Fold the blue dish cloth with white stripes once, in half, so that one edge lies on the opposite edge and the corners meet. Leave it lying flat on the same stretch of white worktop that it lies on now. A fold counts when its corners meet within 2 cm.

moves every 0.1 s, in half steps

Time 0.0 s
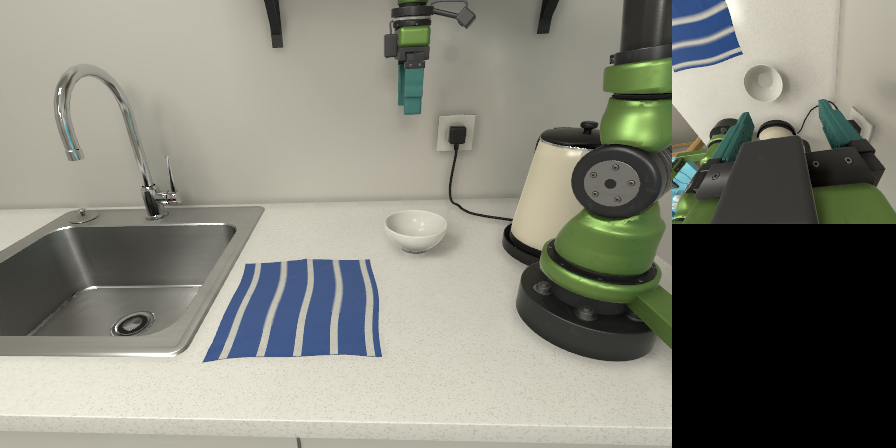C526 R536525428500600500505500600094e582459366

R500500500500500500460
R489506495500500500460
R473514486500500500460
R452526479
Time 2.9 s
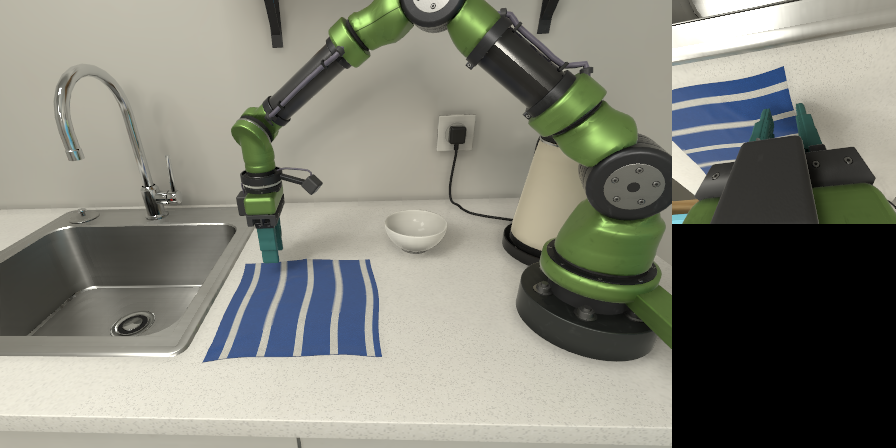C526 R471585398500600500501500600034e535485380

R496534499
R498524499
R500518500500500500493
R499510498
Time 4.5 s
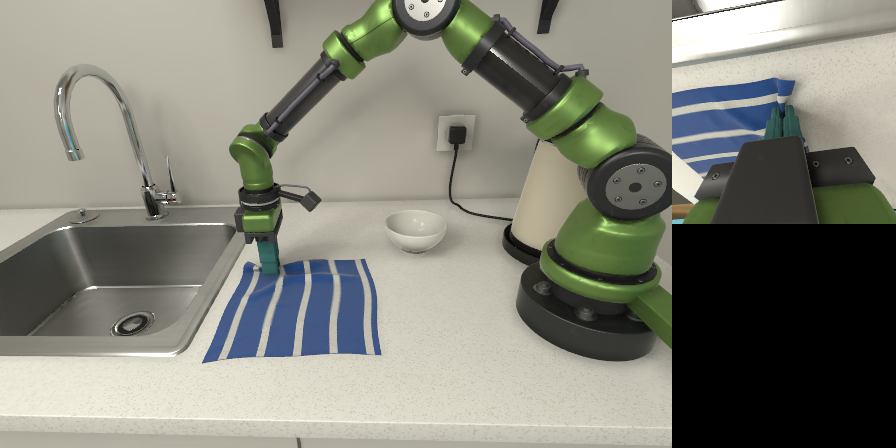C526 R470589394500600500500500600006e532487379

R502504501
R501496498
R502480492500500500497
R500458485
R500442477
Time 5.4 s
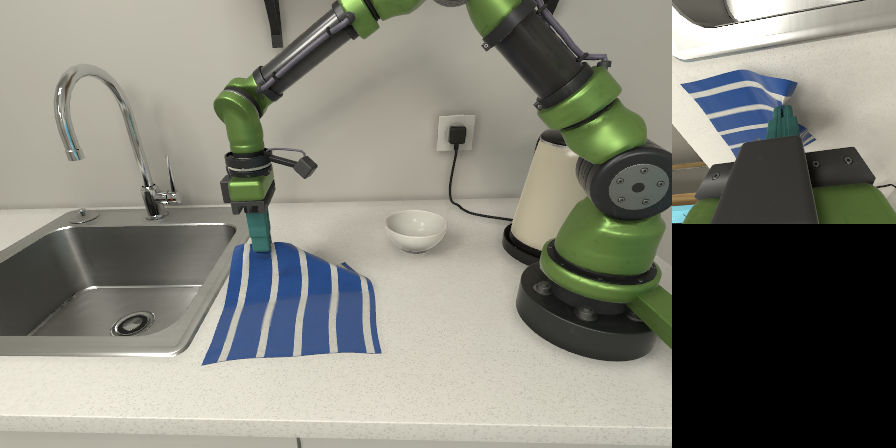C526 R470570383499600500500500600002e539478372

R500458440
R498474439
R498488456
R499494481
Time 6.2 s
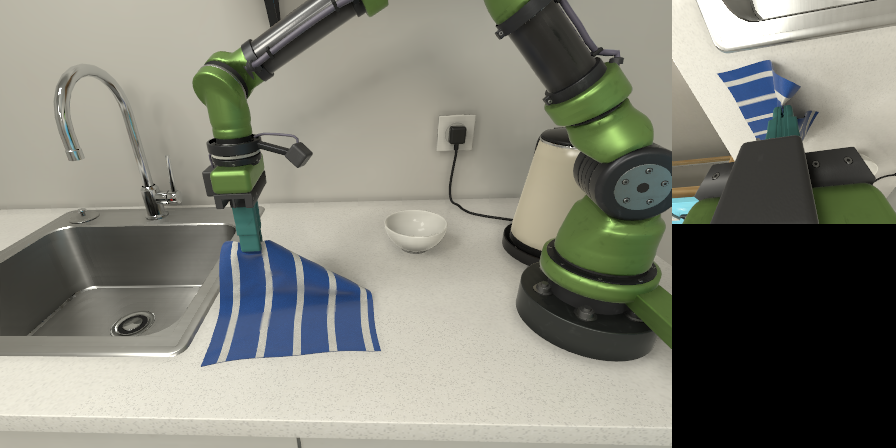C526 R470563371500600500500500600002e541475367

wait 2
R500504477
R498510454500498500500
R498522439500496500500
R498534439500496500500e483512485
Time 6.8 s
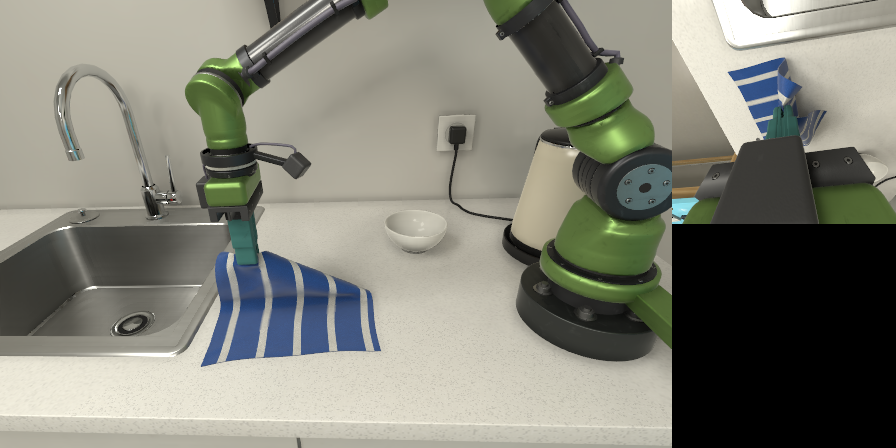C526 R470566363500600500499500600002e540476364

R497548441500496500500e478518488
R498560446500496500500
R498564454500496500500
R497564464500496500500
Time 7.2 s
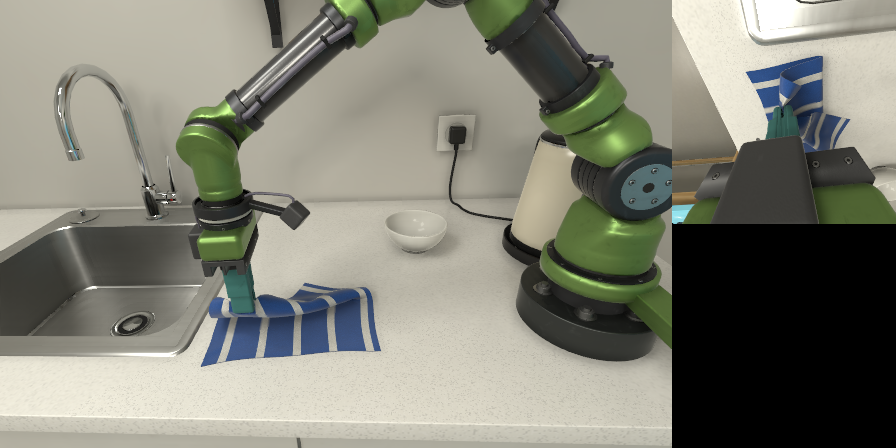C526 R469578351500600500496500600002e535480361

R499556475500496500500
R498544483499496502512
R500524492
R501508496500498500500
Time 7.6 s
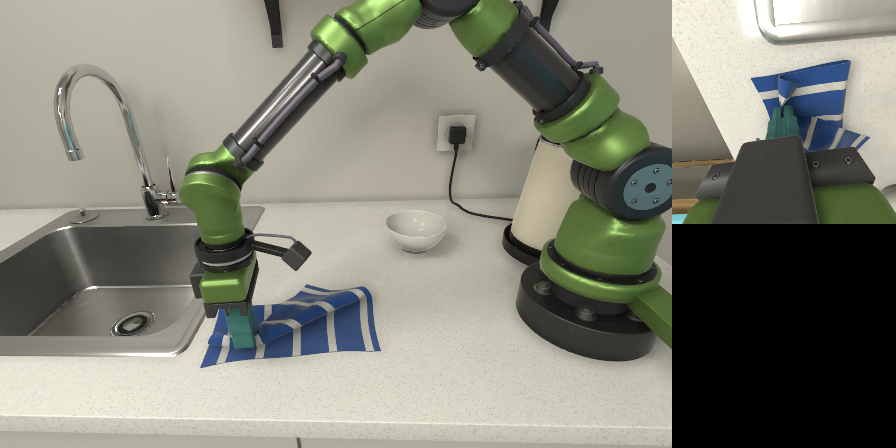C526 R469588347500600500494500600002e531484359

hold
hold
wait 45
R500498500500500500516
R499496496
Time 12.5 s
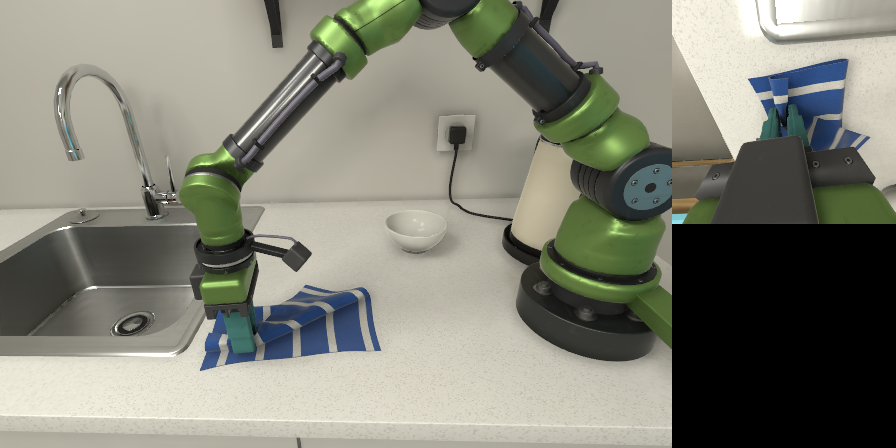C526 R469587347500600500493500600014e531484359

R500494492
R501496482
R502500471
R502504469
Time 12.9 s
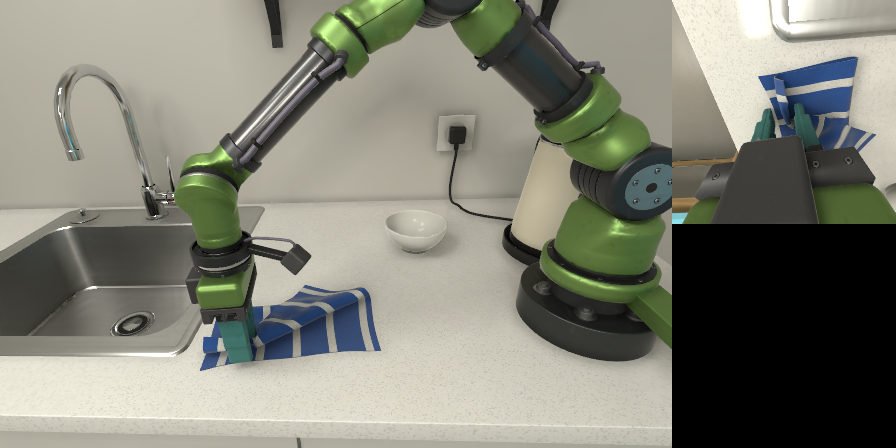C526 R469587343500600500493500600030e531484357

R502508471
R502512478
R500512484
R500508492
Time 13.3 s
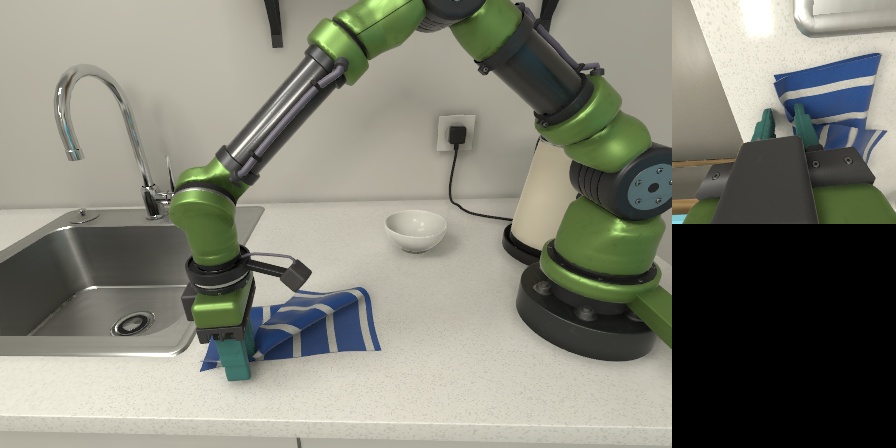C526 R470589338500600500493500600030e530485354

hold
hold
hold
R501482502500496500504
R506462510500490500500
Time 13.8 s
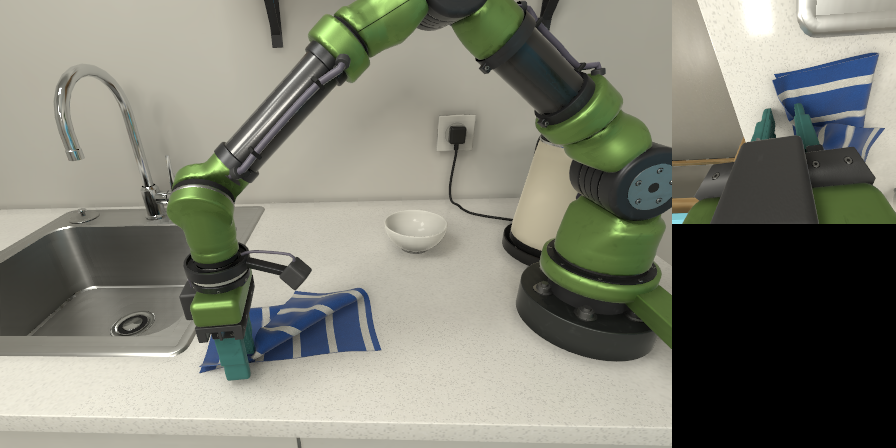C526 R470586338500600501491499600030e530485354

R512442530498482499500
R523436552498478499500
R532448573500476500500
R539466585500474500500
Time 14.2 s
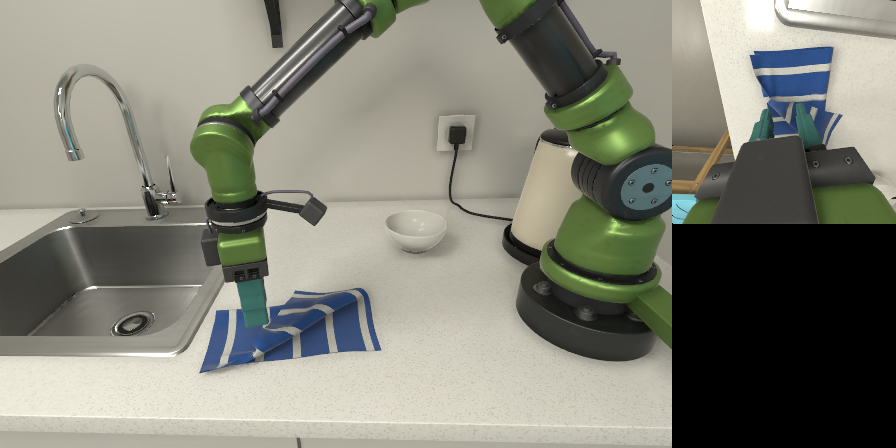C526 R475575351500600500474500597034e539476361

R541486592500474500500
R541502592500476500500
R537516583500478500500
R531524569501480498500
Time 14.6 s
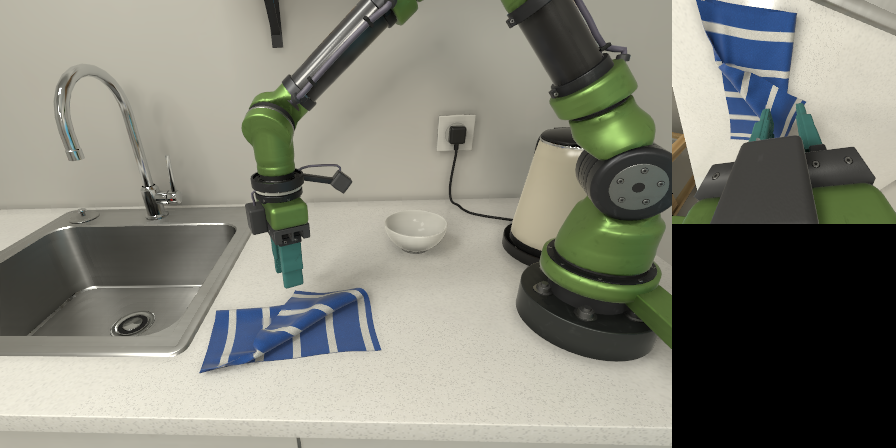C526 R484576369500600499458500591034e546472369

R522530548501484498500
R513530528500490500500
R505518514502494501500
R503506505
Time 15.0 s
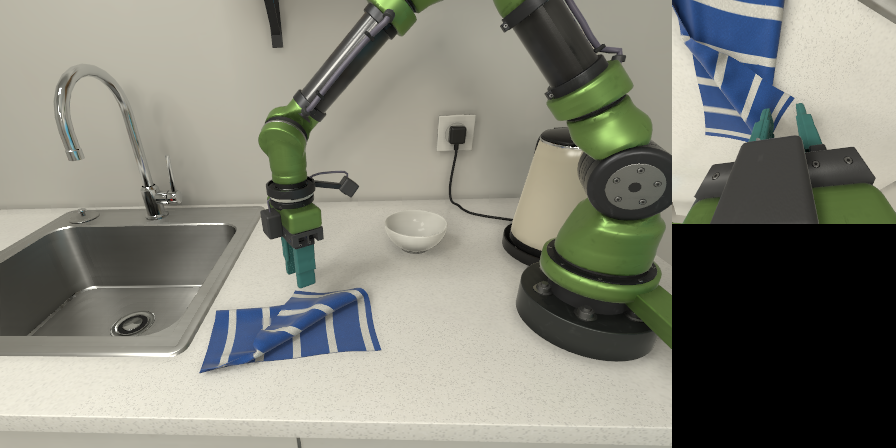C526 R486581375500600500451500587034e546473373

R500502500500500500500
hold
R500502500
R499518504
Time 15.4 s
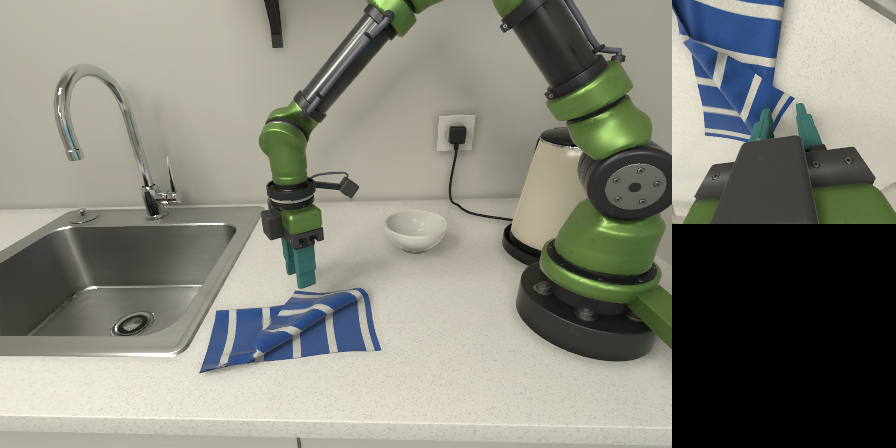C526 R486581375500600500451500587034e546473373

R496534507
R496536507
R499530502
R500520500
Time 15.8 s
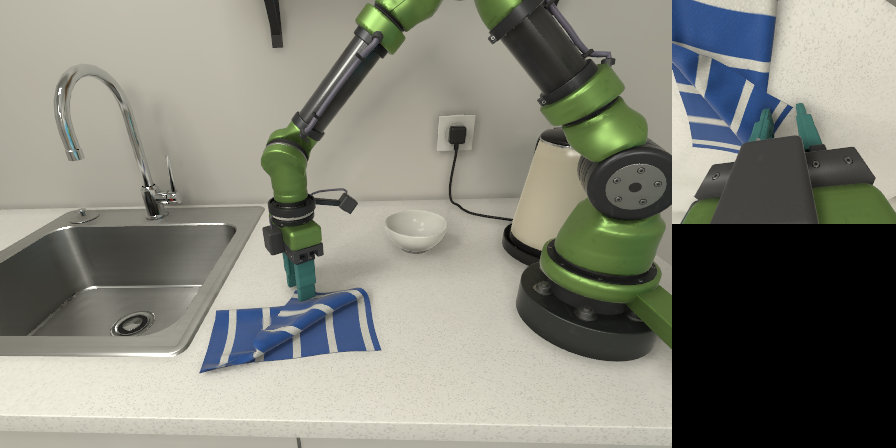C526 R486589376500600500451500587034e542477375

R501514498500500500493
R501508496
R505506491500500500492
R508506488
